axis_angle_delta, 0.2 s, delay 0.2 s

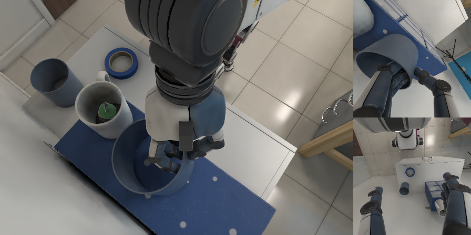R 386 55 584, 0 0 -100, 0 100 0, 126, tips 0 -75 145, 23 74 147, 0 74 147, -23 74 147. L 712 420 395, 24 18 -95, -61 79 0, 0, tips 0 11 144, 23 -8 147, 0 -4 145, -23 -10 147. Camera 774 461 776, -25 -21 -95, -60 80 -2

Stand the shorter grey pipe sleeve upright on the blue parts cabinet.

right position: -0.1 0.1 0.0
left position: 0.6 -0.2 -0.5; rotation: 0.44 -0.90 0.05 0.6; thumb: 0.0 -1.7 -0.8; index: 0.0 1.6 -0.8; middle: 0.0 0.8 -0.4; ring: 0.0 1.3 -0.6
